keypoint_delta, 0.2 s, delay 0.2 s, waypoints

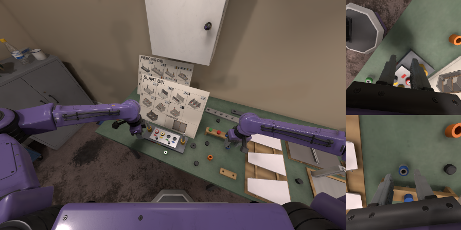R 324 613 273, 0 100 0, -100 0 4, 44. L -181 581 318, 0 100 0, -13 0 99, 31. Base. Head 0 52. Camera 672, 0 79 62, 100 0 0

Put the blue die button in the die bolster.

R500504500500500500500500500 L500501501499499499500500500 B500500501
